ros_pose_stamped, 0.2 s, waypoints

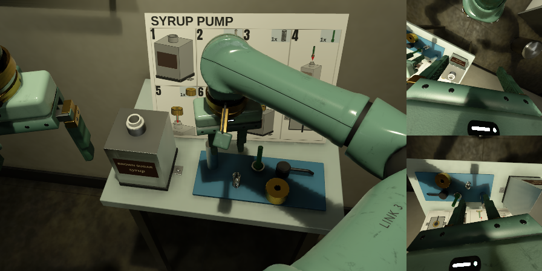R 456 -298 154, 0 1 -100, 0 100 1, 40. L 346 -39 337, 0 0 -100, 0 100 0, 110. Camera 74 -244 696, 61 -2 -79, -10 -99 -6
right_pose: {position: {x: 0.4559, y: -0.2983, z: 0.1536}, orientation: {x: 0.000, y: 1.000, z: 0.003, w: 0.001}}
right_gripper: {position: 0.0404}
left_pose: {position: {x: 0.3463, y: -0.0388, z: 0.3372}, orientation: {x: 0.000, y: -1.000, z: 0.000, w: 0.000}}
left_gripper: {position: 0.1100}

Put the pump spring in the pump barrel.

right_pose: {position: {x: 0.4506, y: -0.3164, z: 0.1190}, orientation: {x: 0.000, y: 1.000, z: 0.001, w: -0.001}}
left_pose: {position: {x: 0.3466, y: -0.0386, z: 0.3370}, orientation: {x: 0.000, y: -1.000, z: 0.000, w: 0.000}}
